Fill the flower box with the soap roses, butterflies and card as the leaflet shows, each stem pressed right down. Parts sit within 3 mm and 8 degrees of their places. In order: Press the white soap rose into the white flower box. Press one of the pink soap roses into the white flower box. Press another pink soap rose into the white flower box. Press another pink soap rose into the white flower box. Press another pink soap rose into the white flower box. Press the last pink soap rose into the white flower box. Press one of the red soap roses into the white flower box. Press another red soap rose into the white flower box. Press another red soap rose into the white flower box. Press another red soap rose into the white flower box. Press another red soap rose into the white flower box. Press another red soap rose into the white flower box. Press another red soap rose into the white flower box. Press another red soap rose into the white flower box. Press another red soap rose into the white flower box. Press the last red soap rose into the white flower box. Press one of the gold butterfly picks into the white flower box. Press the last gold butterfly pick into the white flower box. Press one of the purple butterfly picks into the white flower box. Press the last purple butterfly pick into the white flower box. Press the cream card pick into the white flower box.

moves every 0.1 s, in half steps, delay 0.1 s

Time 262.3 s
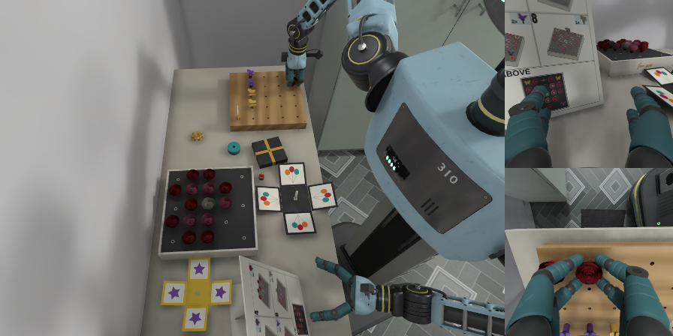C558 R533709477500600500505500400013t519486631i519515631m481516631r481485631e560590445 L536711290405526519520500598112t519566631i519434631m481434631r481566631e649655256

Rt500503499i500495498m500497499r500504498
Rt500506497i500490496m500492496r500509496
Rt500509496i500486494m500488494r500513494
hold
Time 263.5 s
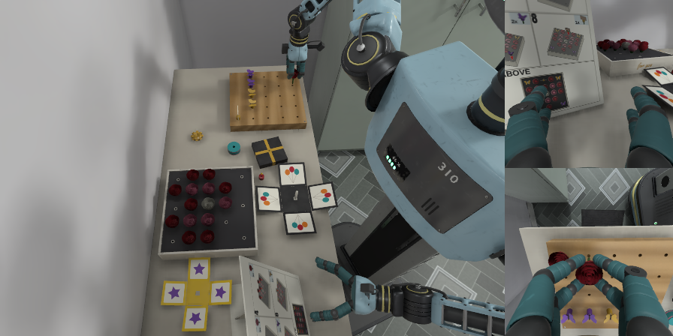C558 R533699477500600500504500400009t519488630i519513631m481514630r481487630e563584442 L536711290405526519520500598112t519566631i519434631m481434631r481566631e648655255

R451428445
R427446427
R413466419e462466484
R406482413
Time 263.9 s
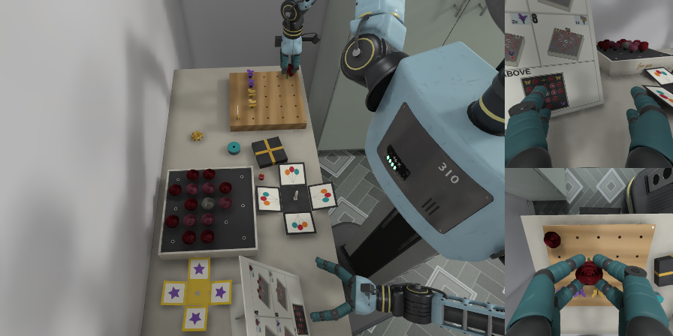C558 R522687466500600501504501400009t519488630i519513631m481514630r481487630e560572437 L536711290405526519520500598112t519566631i519434631m481434631r481566631e648655256

R405492410
R405496407
R406498406
R409498405
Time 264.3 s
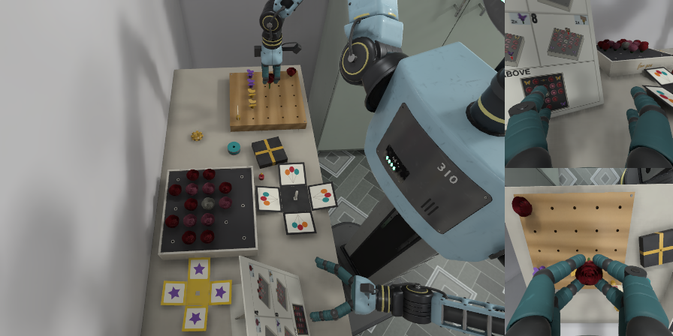C558 R506686450500600501505501400009t519488630i519513630m481514630r481487630e549570435 L536711290405526519520500598112t519566631i519434631m481434631r481566631e648655256

R413498406e445508496
R419500405
R423500403
R431498399
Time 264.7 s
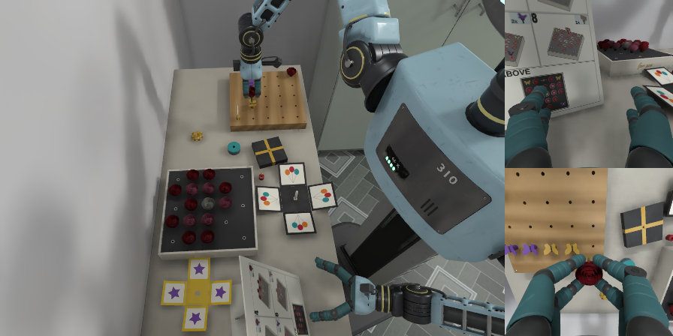C558 R491686434501600500504500400008t519488630i519513630m481514630r481487630e538571434 L536711290405526519520500598112t519566631i519434631m481434631r481566631e649656256

R437496394
R445496388
R454498382
R465498378e454530498
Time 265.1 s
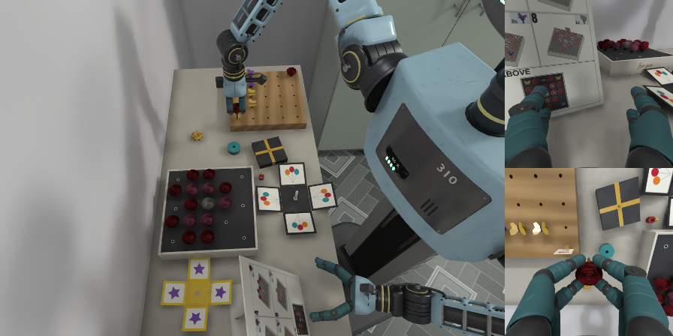C558 R481685418501600501505501400008t519488630i519513630m481514630r481487630e531573433 L536711290405526519520500598112t519566631i519434631m481434631r481566631e649656256

R473498377
R480500374
R488504370
R493504371
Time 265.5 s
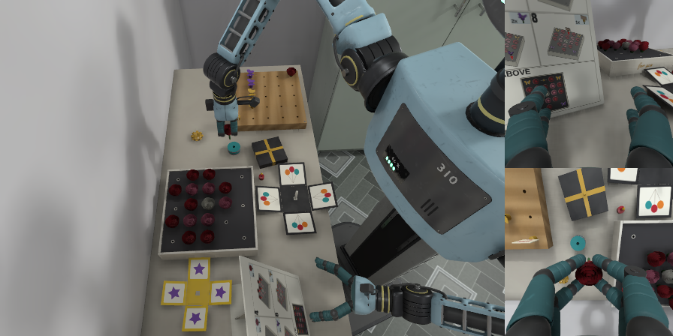C558 R476686393500600501505501400007t519488630i519512630m481514630r481487630e520582432 L536711290405526519520500598112t519566631i519434631m481434631r481566631e649655256

R495502375e437536470
R497500379
R497498375
R502496366
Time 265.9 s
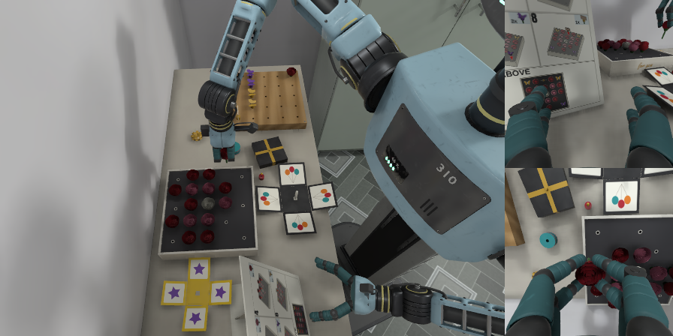C558 R475686372500600501504501400007t519489630i519512630m481514630r481487630e508585423 L536711290405526519520500598112t519566631i519434631m481434631r481566631e649656256

R506498361
R503502364
R503508371
R502516388
